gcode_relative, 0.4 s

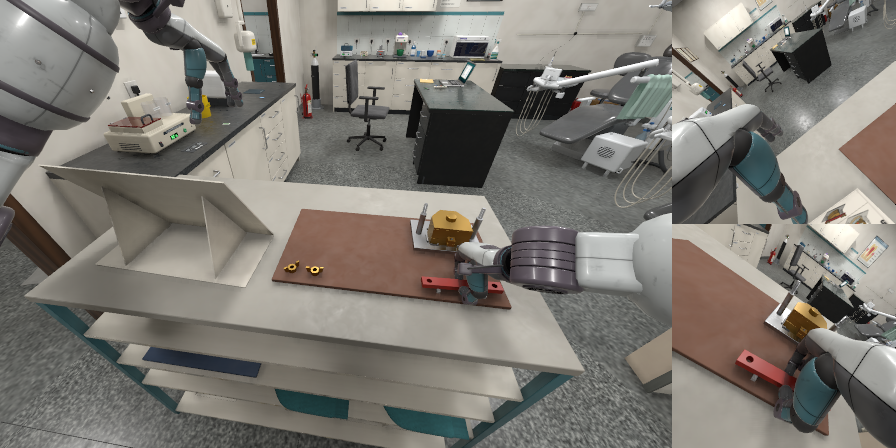R 663 -148 15, 0 0 -100, 99 15 0, 5, tips 24 41 132, 26 78 134, 8 54 81. L 737 459 348, 0 0 -100, -100 0 0, 119, tips 21 14 152, 30 -130 154, 6 -130 154. Camera 224 25 505, 75 22 -63, 29 -96 0

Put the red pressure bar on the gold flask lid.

T1 G91 G1 X0.5 Y0.7 Z7.5 A0.0 B0.0 C0.0 S0.0
T1 M100 (middle) 0.0 1.1 -1.4
